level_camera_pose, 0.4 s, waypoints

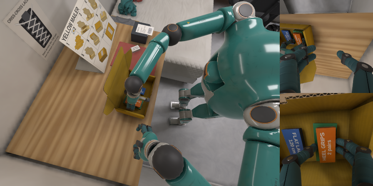R -3 697 203, 0 100 0, -31 0 -95, 42, tips 0 -29 145, 12 30 147, -12 30 147. L 21 550 3, -26 94 22, -31 13 -94, 50, tips 0 34 145, 12 -33 147, -12 -33 147. Base. Camera 741, 5 94 34, 100 -5 0
R499674301500600500469500405042t500500500i500500500m500500500 L505638251474594522469513406050t500500500i500500500m500500500 B500500500

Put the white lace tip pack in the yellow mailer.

R499674301500600500469500405054t500493500i500504500m500505500
